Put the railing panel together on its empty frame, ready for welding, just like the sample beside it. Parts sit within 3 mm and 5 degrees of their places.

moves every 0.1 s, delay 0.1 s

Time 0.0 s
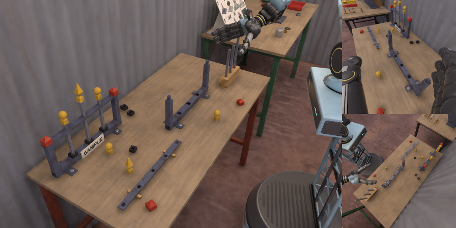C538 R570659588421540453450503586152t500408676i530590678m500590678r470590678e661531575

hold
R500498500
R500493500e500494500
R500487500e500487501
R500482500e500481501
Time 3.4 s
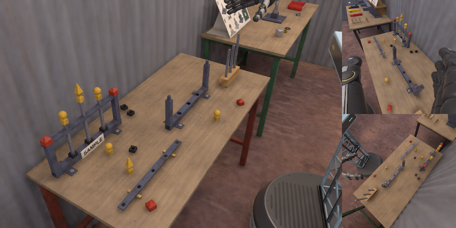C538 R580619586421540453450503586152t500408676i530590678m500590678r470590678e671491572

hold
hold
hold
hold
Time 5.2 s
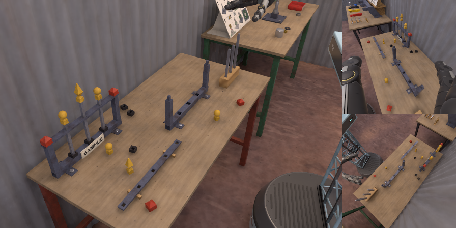C538 R578619586421540453450503587152t500408676i530624658m500590678r470624658e671491573

R457507493502504497500t500510500m500490500
R452510492503506497500t500510500m500490500
R450513491503507497500t500509499m500490499
R450516491503508496500t500508499m500490499
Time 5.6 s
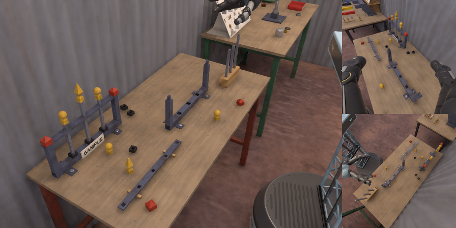C538 R560622583420544459455503589137t500418676i530625657m500579679r470625657e662493573

R450518491503508495500t500506500m500490500
R451519491503509495500t500506500m500490500
R451520491503509495500t500507500m500489500
R451520491503509495500t500508500m500489500
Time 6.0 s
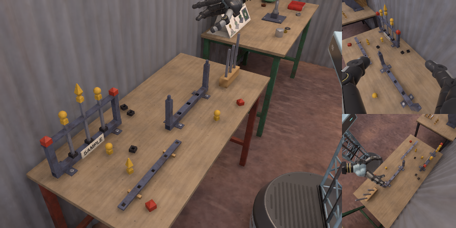C538 R539630579420551469465502594117t500426676i530625657m500566678r470625657e650497575

R451521491503510494500t500508500m500489500
R451521491503510494500t500508500m500489500
R452521491503510494500t500509500m500488500
R456521492503510494500t500509500m500488500e459513489
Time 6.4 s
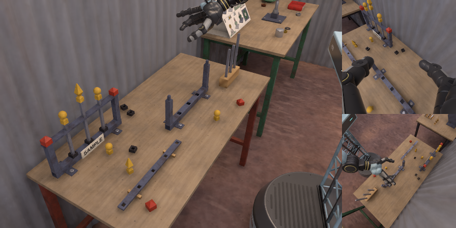C538 R517639576421558480477502597094t500435676i530625657m500553678r470625657e635503575

R460521493503509495500t500509500m500488500e459513485
R463523494502508495500t500509500m500489500e455512477
R463525494502508495500t500509500m500495500e451512471
R464527493502509494500t500509500m500495500e450514467
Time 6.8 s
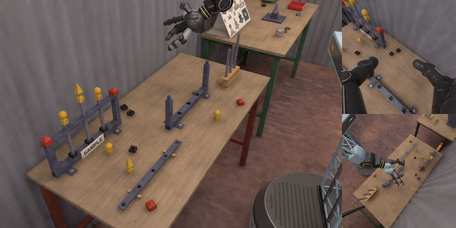C538 R500649573424565491489501599070t500445676i530625657m500538678r470625657e618509570

R466529494502509494500t500510500e450516464
R467532494502509495500t500511500e450520463
R467536495502509495500t500512500
R468541495502509494500t500505499i500498502m500491498r500498502
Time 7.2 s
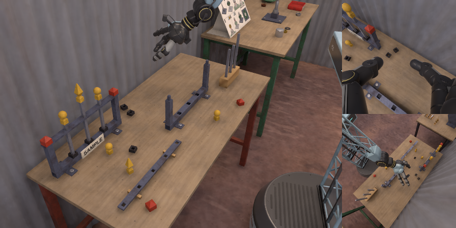C538 R485663570430571501501500600055t500456676i530625657m500534678r470625657e598518559

R470544495501509494500i500500501m500499500r500500501
R471545494501509494500t500502500m500502501
R472546495501509495500t500503500m500504501e456540452
R472546495501508495500e459544453
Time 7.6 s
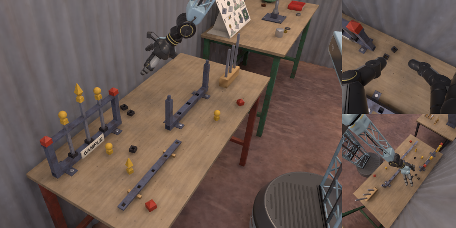C538 R472682568437577509513499599047t500461676i530625657m500531678r470625657e579532545

R473546495501508495500i500501499r500501499e465548462
R474546496501508495500e471551472
R475545496501506496500e477551480
R476542496501505497500i500502498r500502498
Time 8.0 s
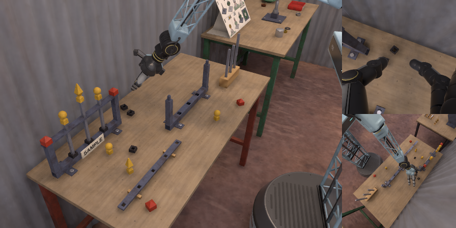C538 R460702566445582515524498597046t500464676i530623658m500533678r470623658e565553533

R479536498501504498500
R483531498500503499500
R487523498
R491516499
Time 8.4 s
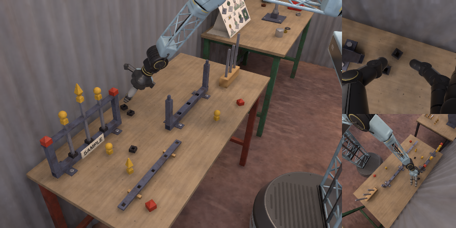C538 R451718565450584519530497595046t500464676i530623659m500533678r470623659e560572532

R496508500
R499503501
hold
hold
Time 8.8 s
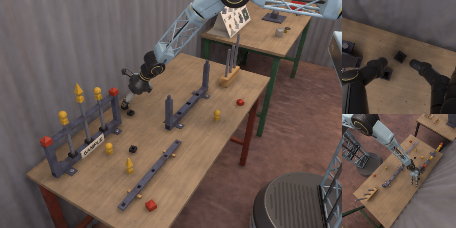C538 R449723565449584519530497595046t500464676i530623659m500533678r470623659e559578532

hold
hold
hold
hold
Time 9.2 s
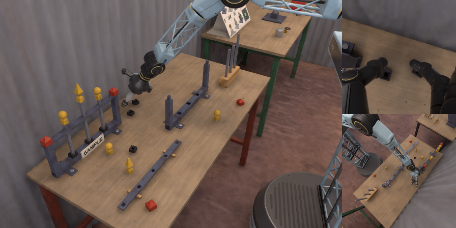C538 R449723565449584519530497595046t500464676i530623659m500533678r470623659e559578532

R506495504
R512490509
R518489514500500499500
R521492517
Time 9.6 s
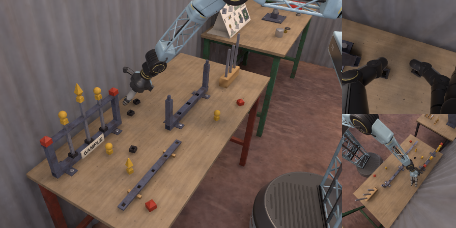C538 R451720566449584519530497595046t500464676i530623659m500533678r470623659e559575532

R521496517
R519499515500500499500
R515502511
R510502508
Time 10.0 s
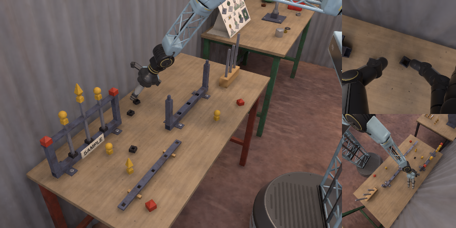C538 R460718573450584519530496595046t500464676i530623659m500533678r470623659e562568536

R505501504
hold
hold
hold
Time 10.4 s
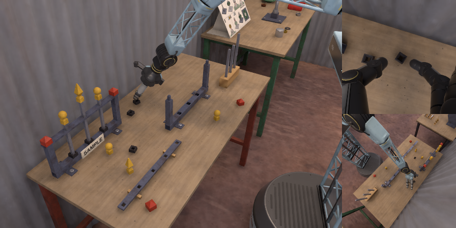C538 R463719575450585519530496595046t500464676i530623659m500533678r470623659e562568537

R498503502500505500500
R496507503500510500500
R495510501500514500500
R496510502500517500500
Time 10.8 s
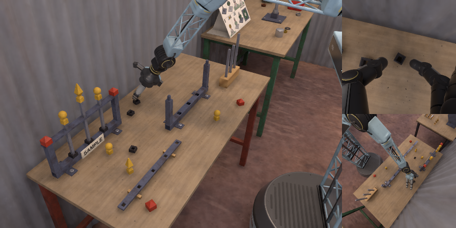C538 R462721576453585523539496592046t500464676i530623659m500533678r470623659e561570533

R495508502500518500500e490519471
R495509501501518500500e493519476
R496509501501517500500
R497510501501515500500
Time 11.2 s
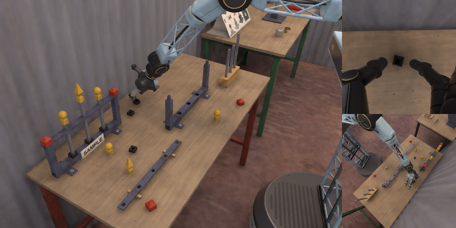C538 R460725578461585535562497578046t500464676i530623659m500533678r470623659e557577523

R497508501501512500500e497518494
R498507501500509500500
R499503502500505500500
hold
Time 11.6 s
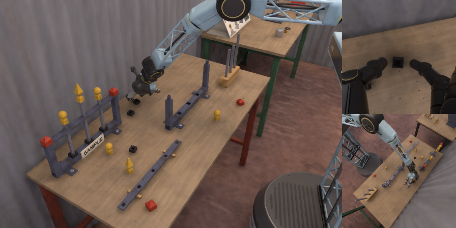C538 R459728579467585541574496567046t500464676i530623659m500533678r470623659e556585521

hold
hold
hold
R500502500500501500500
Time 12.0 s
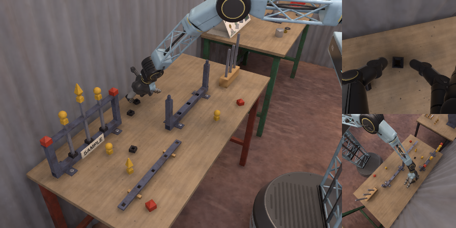C538 R459729579467585541574496567046t500464676i530623659m500533678r470623659e556585520

R499504500
R499506500500502501500
R500505500
R500505500
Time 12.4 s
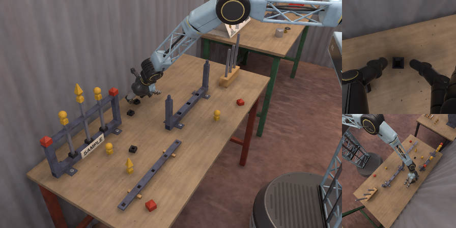C538 R459731579468585542576497565046t500464676i530623659m500533678r470623659e556587520

R500505501
R500506501
R500505500
R500505499
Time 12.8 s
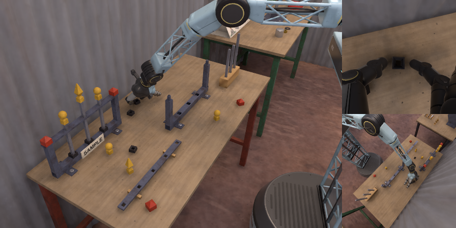C538 R459733579468585542576497565046t500464676i530623659m500533678r470623659e555590520

R500504500
R500504500
R500504500
R500500500
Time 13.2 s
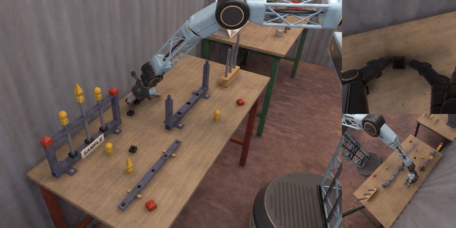C538 R459735579468585542576497565046t500464676i530623659m500533678r470623659e555592520

hold
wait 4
Ri500502498m500499500r500502498
R501499500
Rt500503500i500501499m500494499r500501499
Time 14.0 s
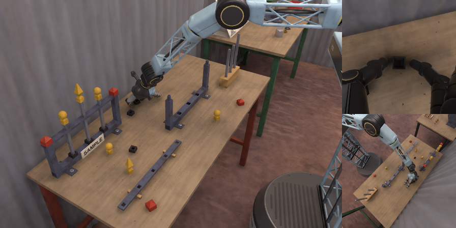C538 R459735579468585542576497565046t500464676i530623659m500533678r470623659e555592520

R500499500t500507498i500498501m500489497r500498501
Rt500512497i500495504m500483495r500495504
Rt500501500i500504496m500500501r500504496
Rt500501502
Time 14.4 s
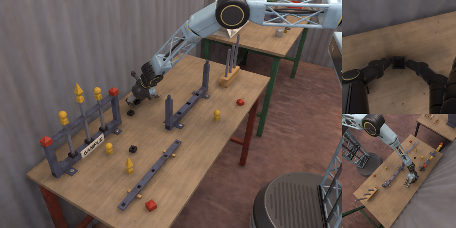C538 R459734579468585542576497565029t500470674i530617664m500523675r470617664e555591520

Rt500499501m500502501
Rt500505499i500503497m500490498r500503497
Rt500510497i500498502m500483495r500498502
Rt500502501i500506495m500501502r500506495
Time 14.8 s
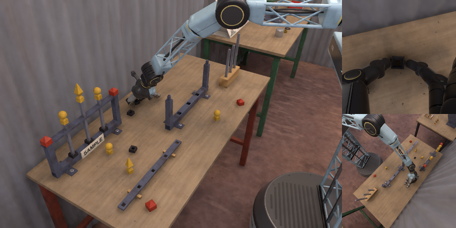C538 R459734579468585542576497565028t500471675i530619662m500523677r470619662e555591520

Rt500501500m500501501
Rt500505499i500503497m500494498r500503497
Rt500509497i500495504m500485494r500495504
R500499500i500492506m500485494r500492506
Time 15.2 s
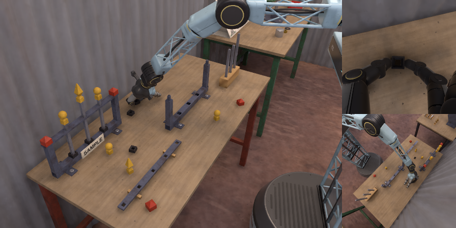C538 R459734579468585542576497565025t500473675i530623659m500521677r470623659e555591520

R500496500t500510497i500492506m500485495r500492506
R500492500i500492506r500492506
R500488500i500492505r500492505
R500485500i500492505r500492505
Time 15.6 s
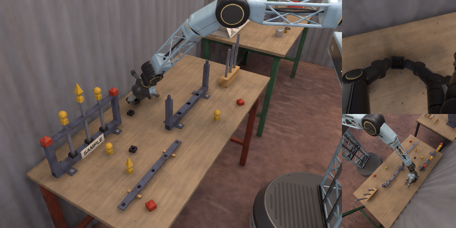C538 R459733579468585542576497565022t500474675i530613666m500519677r470613666e556590520

R500486500i500492505r500492505
R501489500500500499500i500492505r500492505
R501494500i500492504r500492504
hold
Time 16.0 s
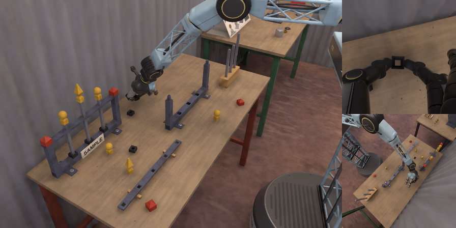C538 R459727579468585542576496565022t500474675i530603672m500519677r470603672e556584520

Ri500496502r500496502
Ri500496502r500496502
R501499500
R510495501500503500500
R521490502500507500500
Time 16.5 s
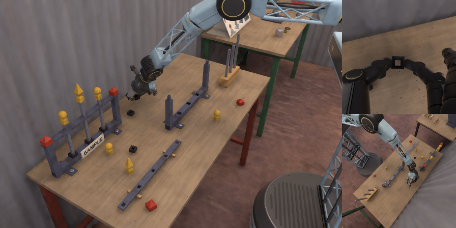C538 R459727579468585542576496565022t500474675i530595676m500519677r470595676e556584521

R533486502500513500500
R543486503500519500500
R548487504500524500500e501476482
R549489505500527499500e503479493
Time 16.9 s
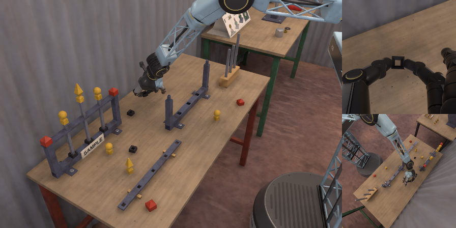C538 R473722580476585547586497550022t500474675i530595677m500519677r470595677e556574513

R549492505500528499500e502485500
R547495505500528499500e504486508
R547497505500529499500e504489513
R547498506500529499500e505490519
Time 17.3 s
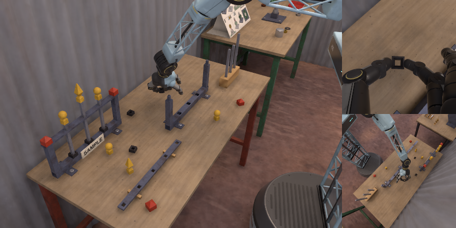C538 R494718582496585553599497512022t500474675i530595677m500519677r470595677e557566511

R549500506500529498500e506492526
R551501506499528499500e507492529
R551501506499525499500e508491531
R549502506500522499500e508493530
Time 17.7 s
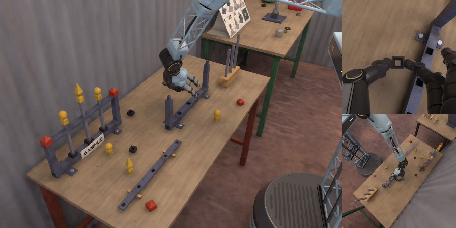C538 R515717584518585550596497471022t500474675i530595677m500519677r470595677e559561520

R541503505500516499500e507493521
R533506503499509499500e504497512
R520508502499504499500e501501504
R510510501e498507501
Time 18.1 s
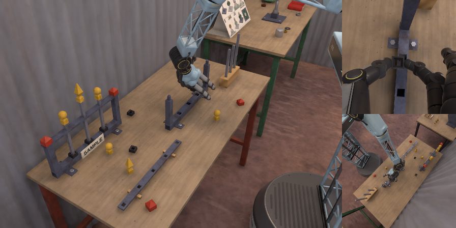C538 R533719586529585544586497449022t500474675i530595677m500519677r470595677e562558528

R504507500e498507501
R501503500e500502501
hold
hold
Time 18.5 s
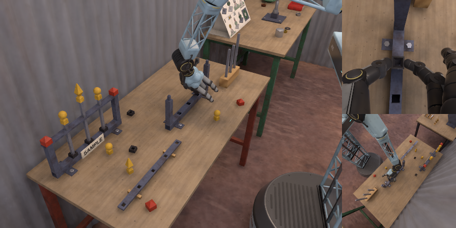C538 R536722586530585544586496448022t500474675i530595677m500519677r470595677e562560529

R500500501
R501502502
R502503503500501500500
R502504503
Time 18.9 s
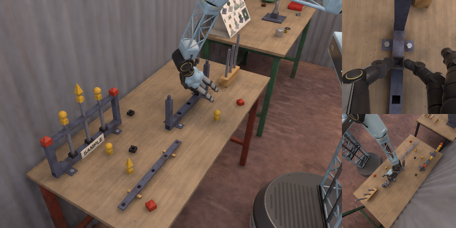C538 R536722587530585544585496448022t500474675i530595677m500519677r470595677e562560529

R502504503m500484494
R502505502499500500500
R501505501
R500505501
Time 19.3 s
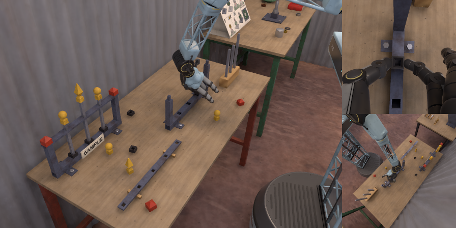C538 R537724588531585543585496447022t500474675i530595677m500519677r470595677e562562531

R500505500
R500505499
R500505500
R500506501
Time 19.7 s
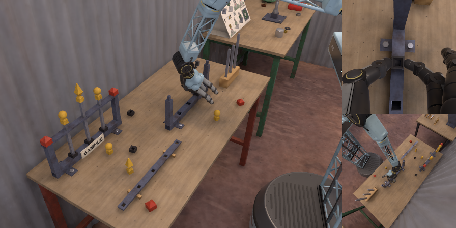C538 R537727588531585543585496448022t500474675i530595677m500519677r470595677e561564531

R500505500
R500500500
hold
hold
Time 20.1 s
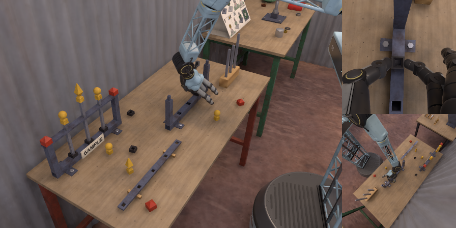C538 R537727588531585543585496448022t500474675i530595677m500519677r470595677e561564531

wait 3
R501500501t500507498m500488496
R501499501t500502500m500496499
Rt500499500m500501500
hold
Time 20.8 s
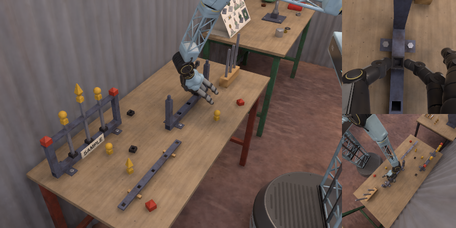C538 R537726588531585543585496448023t500473675i530595677m500520677r470595677e561564531

Rt500499500
R500500500m500501500
Rt500497500m500503500
Rt500492500i500510495m500510500r500510495
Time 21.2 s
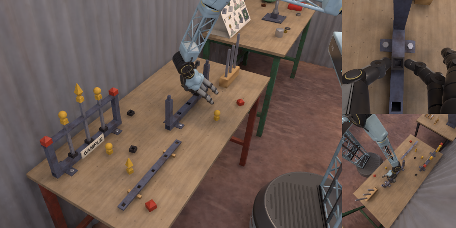C538 R537726588531585543585496448026t500472675i530595677m500522677r470595677e561564532

Rt500491500i500517491m500511500r500517491
Rt500494500i500521487r500521487
Rt500498500i500518487m500504501r500518487
R500498500i500512490r500512490
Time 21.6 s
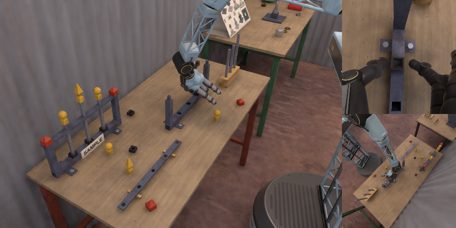C538 R537726588531585543585496448045t500464676i530613666m500532677r470613666e561564532

R500490500i500508493r500508493
R497480498500499500500i500505496r500505496
R484477492500493500500
R470480485500486500500
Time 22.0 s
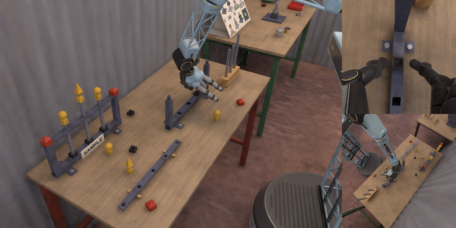C538 R536721588530585543586496449046t500464676i530624657m500533678r470624657e562560531

R460485480501480500500
R458489479501476500500e496493472
R458492480500473500500e496495473
R460494481500473500500e497496476
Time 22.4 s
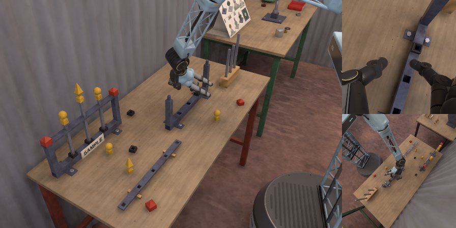C538 R519715579515585550598496479046t500464676i530624657m500533678r470625657e561555523

R463496482501473501500e497497478
R464498482501473501500e498498480
R464499482500473501500e497501481
R464500484500473501500
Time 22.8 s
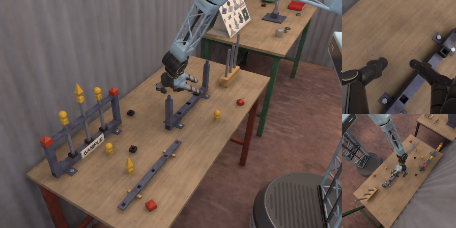C538 R502714571494585552598495519046t500464676i530624657m500533678r470625657e560554514

R464502484500473501500
R464505484500473501500
R462507483500473501500
R460509482500474501500
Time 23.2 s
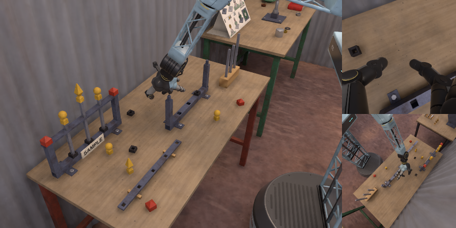C538 R485715564474585545583496556046t500464676i530624657m500533678r470625657e559556508

R459512482500476501500
R460514483500478501500e494524499
R465513486500484501500e496522511
R470510489499490501500e497520519
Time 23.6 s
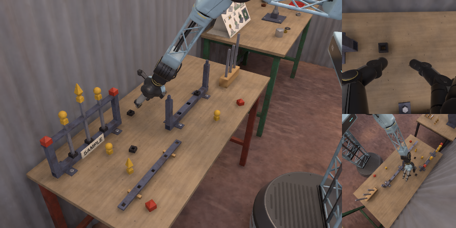C538 R468720556460585534559495581046t500464676i530624657m500533678r470625657e557564508

R477508492
R484506495
R492504497
hold
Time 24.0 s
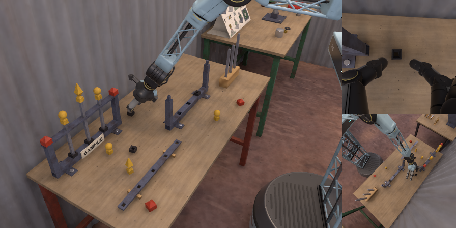C538 R459723552458585531554496584046t500464676i530624657m500533678r470625657e557571516

hold
hold
R494506504500499500500
R489513507
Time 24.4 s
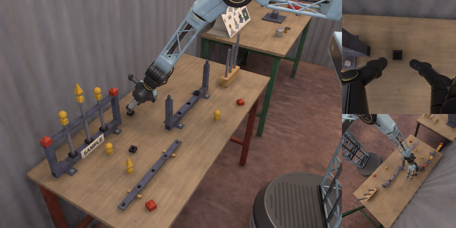C538 R459723552457585531554497584046t500464676i530624657m500533678r470625657e557571516

R488520509500499500500
R490521506t500501500m500498500
R494518503500499500500
R497514501t500504499i500497502m500492498r500497502
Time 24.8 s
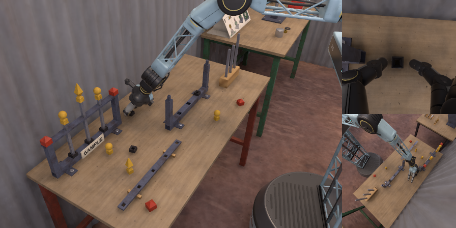C538 R454732555457585530553496585045t500464676i530624657m500532678r470625657e557582524

R500507501t500502500i500501500m500499500r500500499
R501503499t500503500i500501500m500496499r500501500
Rt500501501i500502498m500503501r500502498
Rm500500501
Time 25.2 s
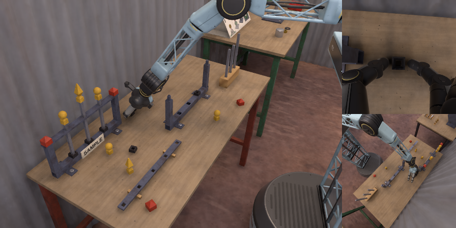C538 R454734555457585530552496585038t500467675i530625657m500528677r470624657e556586524

Rt500503501m500496501
Rt500505500m500495500
R500501501t500505500m500494500
Rt500506500m500494500
